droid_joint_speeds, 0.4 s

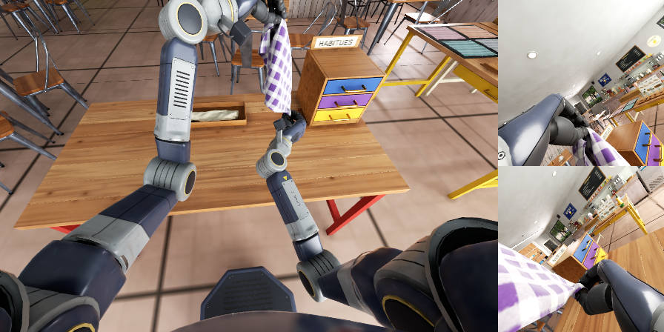R joints -21 15 2 94 -71 -55 149, 616 -190 240, 99 9 -12, 10 -100 1, 0, tips 15 46 121, 20 56 124, 4 54 124, -13 52 122, -28 54 109. L joints -14 68 -7 73 47 -55 -22, 628 -131 517, 47 -66 -58, -34 47 -81, 0, tips 14 -40 125, 22 -51 126, 2 -50 126, -13 -47 121, -28 -49 109. Torso joints 591. Base. Head -6 54. Camera 107 -8 662, 58 -6 -81, -10 -100 0

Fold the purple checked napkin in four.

[0.17, -0.09, 0.05, 0.31, 0.67, 0.33, -0.86, 1.00, 0.000, 0.000, 0.000, 0.000, 0.000, 0.000, 0.000, 0.000, 0.000, 0.000, 0.000, 0.000, 0.000, 0.000, 0.000, 0.18, -0.21, 0.03, 0.31, -0.05, -0.20, 0.09, 1.00, 0.000, 0.000, 0.000, 0.000, 0.000, 0.000, 0.000, 0.000, 0.000, 0.000, 0.000, 0.000, 0.000, 0.000, 0.000, 0.000, 0.000, 0.000, 0.000, 0.00, 0.00]
